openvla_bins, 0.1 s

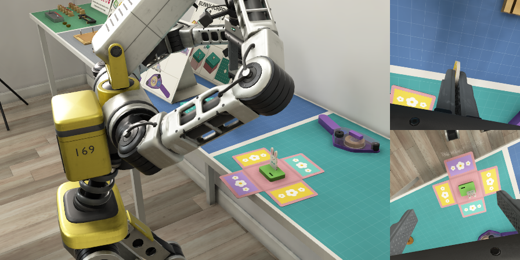R 113 -131 1063, 5 88 47, -32 -43 84, 110. L 165 -101 1443, 5 88 47, 88 -27 39, 3. Base. Camera 713, -5 -88 -47

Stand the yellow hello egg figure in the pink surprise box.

128 128 128 128 128 128 255 127 136 113 128 130 129 9 128 128 128
